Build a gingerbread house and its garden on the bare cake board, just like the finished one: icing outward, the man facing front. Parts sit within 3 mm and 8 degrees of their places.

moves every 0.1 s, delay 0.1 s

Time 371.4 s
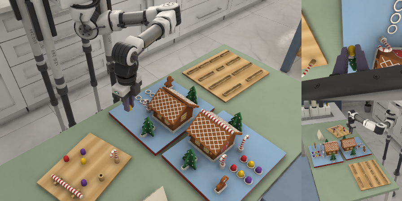C542 R485663435501600499555501584016e522612517

R532491559
R532497560501499500500
R531507558
R526524548
R519539536
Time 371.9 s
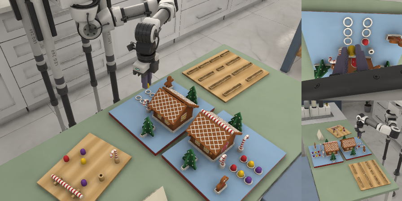C542 R501664463501600499554500584016e520617550

R511541520
R506534509500500500500
R503521503
R502512501
hold
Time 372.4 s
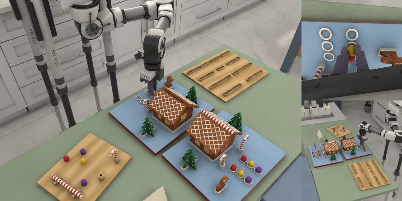C542 R504679469500600500554500584016e518626557

hold
hold
R500501499
R499502499
R500504499
R501504499
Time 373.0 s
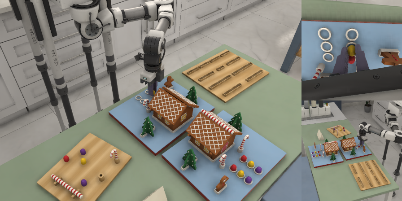C542 R504680468500600500554500584016e518626557

R501505499
R500505499e501507499
R500505500
hold
hold
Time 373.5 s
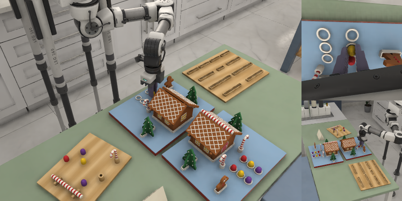C542 R504682468500600500554500584016e518628557

hold
hold
R500500500500500500515
R500500500500500500511
hold
hold
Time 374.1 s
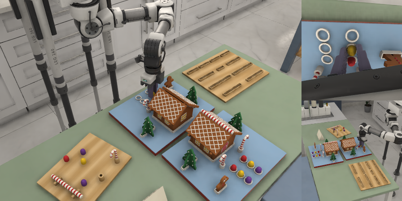C542 R504682468500600500554500584031e518628557

hold
hold
hold
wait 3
R500490499
R497478497500499500500
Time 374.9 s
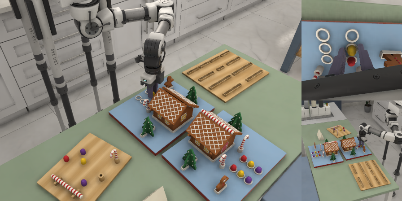C542 R504681468500600500554500584027e519628557

R489466486500496500500
R478462473501493500500
R468468460500489500500
R461479454500486500500
R458490450500484501500
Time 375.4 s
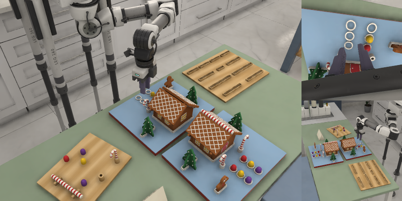C542 R492666453501600500541500591027e523616538

R458496448500484501500
R456500450500484500500
R453503452499485500500
R453505452499485500500
R456506449499484500500
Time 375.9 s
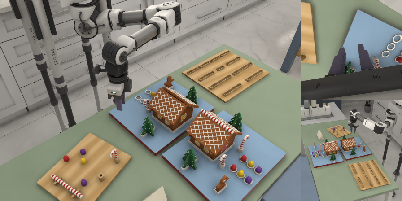C542 R469665428500600500515500599027e519610503

R457505448499484500500
R457506447499484500500
R458508448499485500500
R461512450499486500500
R469515461499489500500
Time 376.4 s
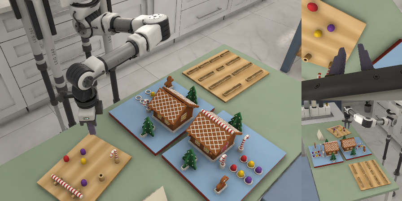C542 R447669402501600500488500599027e504610472

R479516474499492500500
R490513487
R497509495500498501500
R501505499
R501502500500500500500
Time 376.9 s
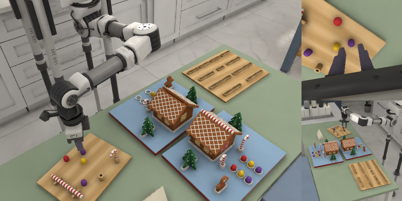C542 R442675395500600501480499598027e499613465

hold
hold
R500506500499500500500
R500512499
R500519499
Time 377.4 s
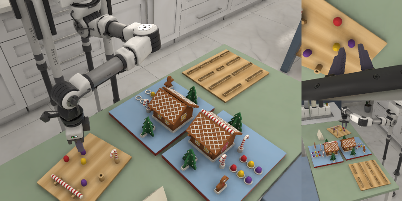C542 R442677395500600500480500598027e499614465

R500521498
R499518499
R500511500
hold
hold
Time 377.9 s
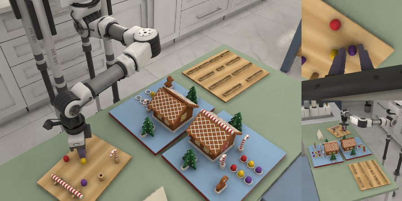C542 R442684395500600500480500598027e499617464

R500500500
hold
R500500500500500500473
hold
hold
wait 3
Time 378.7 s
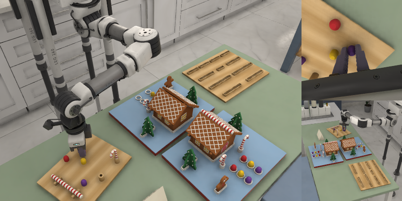C542 R442684395500600500480501598016e499617464

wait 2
R500491500
R501480502
R507466509500498500500
R515459520500495500500
R523462533500492500500
R528471544500491500500
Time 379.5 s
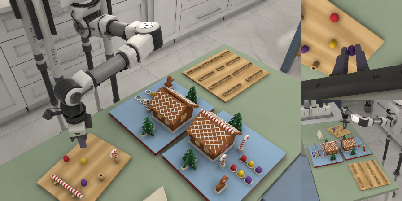C542 R445670400500600499476501597016e504608472

R533483550501489500500
R536491552501488500500
R536499554501488500500
R536503554501488500500
R535506554501488500500
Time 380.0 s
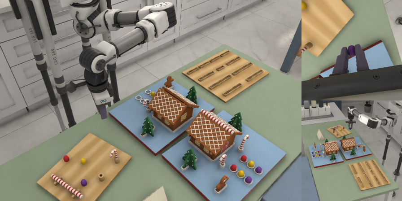C542 R461664422501600499459502591016e515604495

R535507552501488500500
R535511551501489500500
R536514550500489501500
R534518550500489500500
R531520547501490500500
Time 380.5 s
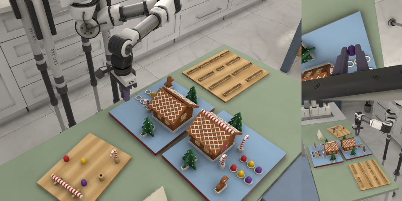C542 R481669451500600499440501580016e521608536

R522522534501493500500
R514522519500495500500
R506517508
R502510503
hold
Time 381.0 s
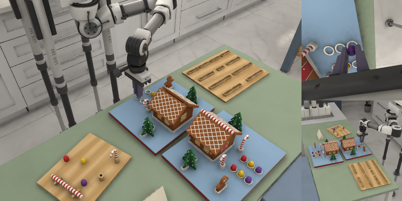C542 R489679464500600499433501574016e520612549

hold
hold
R500501499
R499502499501500500500
R499504499
R499505499e502506498
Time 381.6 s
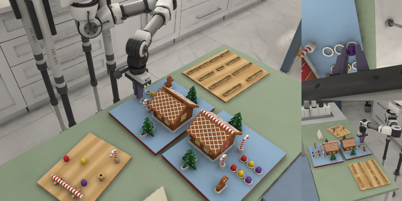C542 R488680464501600500433500574016e520613548

R500506499
R500506499
R500504500
hold
hold
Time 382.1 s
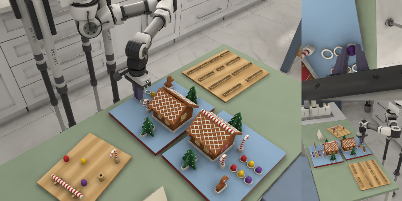C542 R488682463501600500433500574016e520615547

hold
hold
R500501499500500500515
R500501499500500500511
hold
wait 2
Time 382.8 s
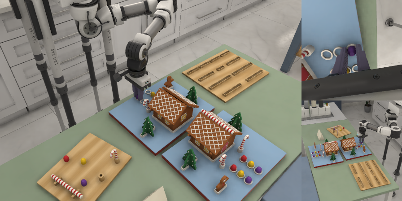C542 R488682463501600500433500574025e520615547

hold
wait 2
R500490500
R498478497500499500500
R489469484500495500500
R477467468500491500500
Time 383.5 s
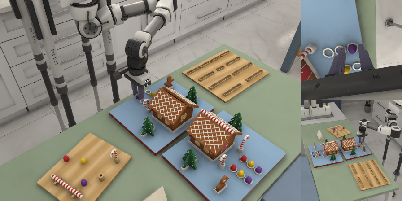C542 R488677462501600500432500573027e520611545

R465473455500488500500
R458482450500486500500
R456490448500485500500
R457493448500485500500
R458494448499485500500
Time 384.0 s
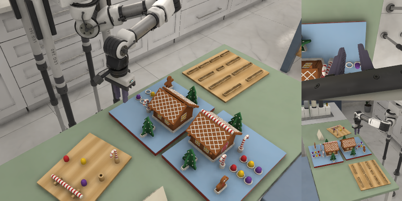C542 R469666439501600501417500556027e518601510

R458495448499484500500
R459498447499484501500
R460501446499485501500
R460504447499485500500
R458507448499485500500
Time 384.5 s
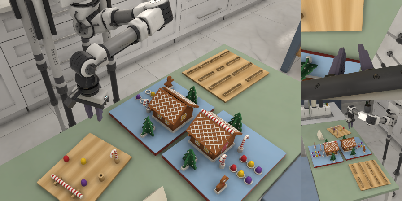C542 R448665412500600501405500531027e504599478

R458511449499485500500
R460515452499485500500
R470517463499489500500
R481518476499493500500
R493514488
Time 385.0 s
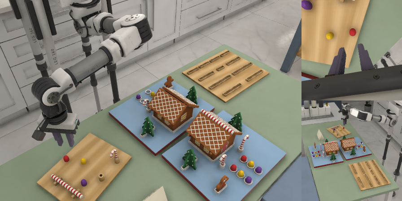C542 R429671390500600501400500508027e487603457

R498510495
R501505498500500500500
R500502500
hold
hold
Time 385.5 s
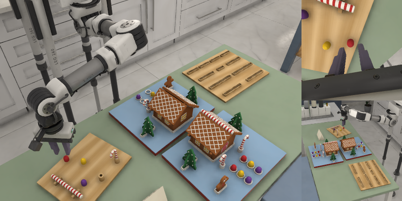C542 R428675388500600501400500506027e486605456

R503506499499500500500
R505513498
R504519498
R502519499
R501516499
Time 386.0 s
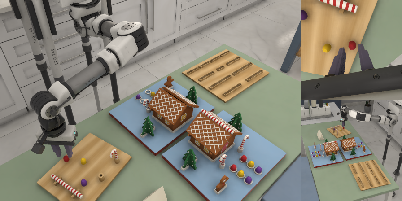C542 R429680387500600500400500506027e487608455

R501510500
R500505500
R500502500
hold
hold
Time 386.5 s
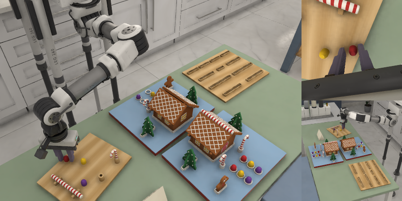C542 R429684387500600500400500506027e487609455

R500499500500500500473
hold
hold
hold
hold
hold
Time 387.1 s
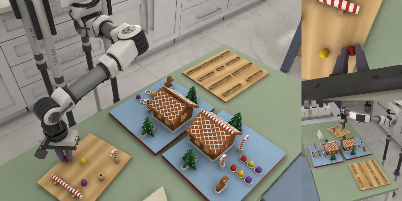C542 R429684387500600500400500506016e487609455

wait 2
R505494504500499500500
R512487510500497500500
R524481522500495500500
R534479533500492500500
R541478540500491500500
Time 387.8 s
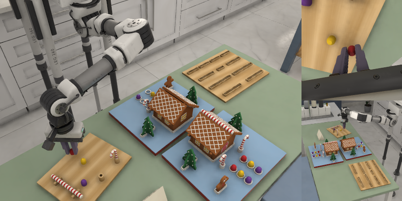C542 R436678393500600499400500502016e492606460

R544478543501490500500
R545479543501490500500e535494552
R546479543501490500500e534502554
R546479543501490501500
R546478544501489500500
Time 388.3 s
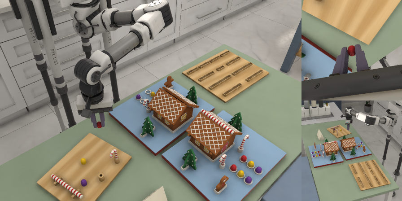C542 R458667414500600499401500484016e509600485

R545478545501489500500e521502561
R546479545501490500500e518509561
R547482544501490500500e513507561
R547485544501490500500e506501561
R546498544501490500500
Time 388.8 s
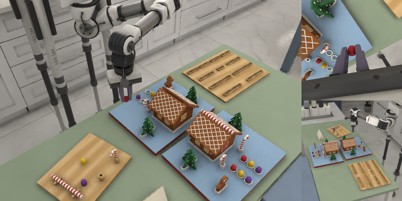C542 R484656439500600500406500465016e520600522

R545514542500490500500
R534535532500492500500
R521547520500495500500
R510545509
R505534503
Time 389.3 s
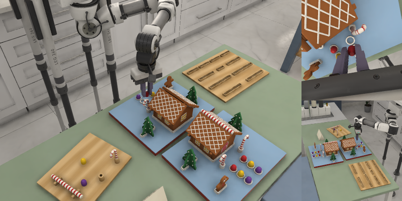C542 R499672453500600500411500454016e521609541

R501520500
R500510499
R500504499
hold
hold
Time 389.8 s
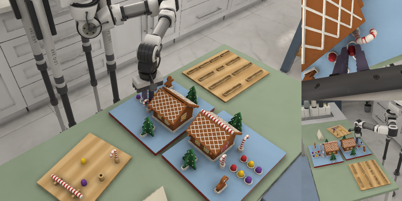C542 R499678453500600500411500454016e521612541

hold
R500501499
R500503499
R500506499501499499500
R500507500
R500506500
R500505499
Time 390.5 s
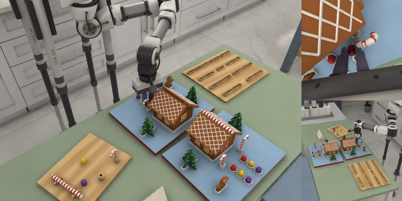C542 R499681452501600501411501453016e522612539

R500504499
hold
hold
R500503500499501501500
R500502500
hold
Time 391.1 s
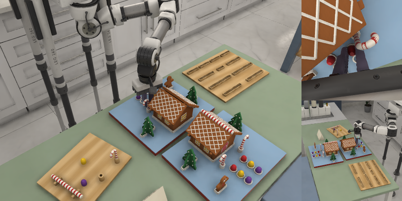C542 R499681452501600500411501454016e522613539

hold
R500499500500500500515
R501500500500500500511
hold
hold
R500500500
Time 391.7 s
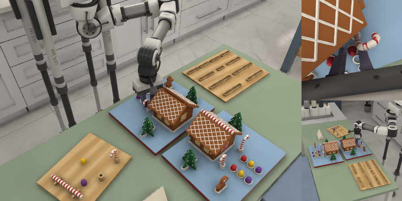C542 R499682452500600500411500454031e522613540

hold
hold
hold
R499489500
R499476499
R499458499
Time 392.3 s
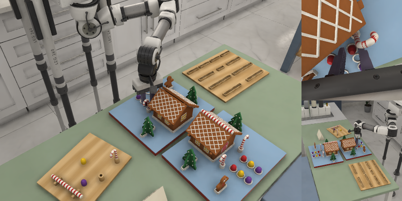C542 R499677452500600500411500454027e521611540

R497448495e496479498
R490451481500502500500
R480466463500504500500
R472486449500505500500
R467500443500505500500
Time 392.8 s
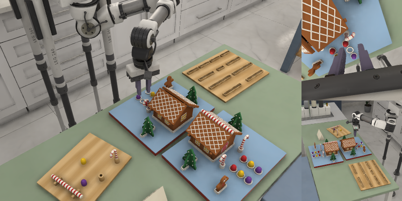C542 R492658439500600499409500458027e520602526

R465508441500505500500
R464510439500505500500
R464512438500505500500
R464513438500506500500
R464513439499506500500
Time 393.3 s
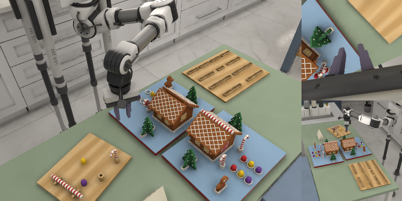C542 R474663409500600501406500467027e513603490

R465512440499505500500
R466512441499505500500
R466513441499506500500
R466513441499506500500
R467512444499505500500
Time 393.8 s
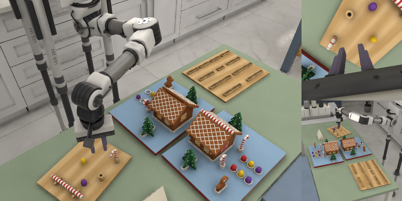C542 R456668379500600500403500476027e494609461

R473512454499504499500
R482513466499503499500
R492511482
R499509493
R501505499
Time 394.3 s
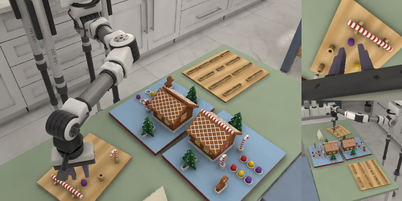C542 R448674364500600500402500480027e480614449

hold
hold
hold
R501506501
R501513502
R501519501501500500500
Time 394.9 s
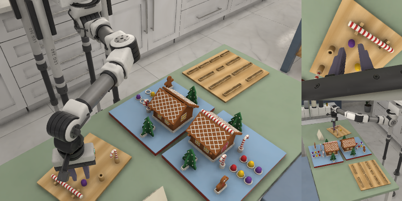C542 R448675364500600500402500480027e480615449

R501520500
R500517500
R500512501
hold
hold
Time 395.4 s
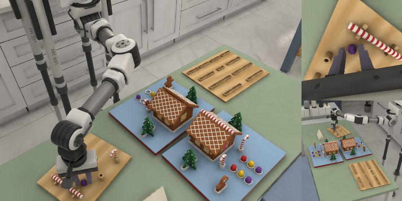C542 R448684365500600501402501480027e481619449

hold
R500500500500500500473
hold
hold
hold
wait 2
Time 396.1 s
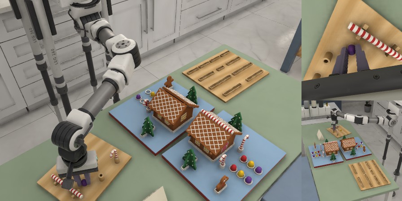C542 R448684365500600501402501480017e481619449

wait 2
R499489499
R500479503
R507474519500499500500
R517479538500497500500
R525487550500496501500
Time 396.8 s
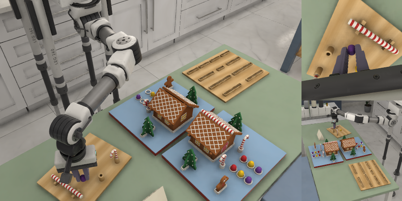C542 R450676369501600500402501479016e488613455

R526494555500496501500
R526499558501495500500
R526499558501495500500
R528498558501495501500
R530498558501496501500
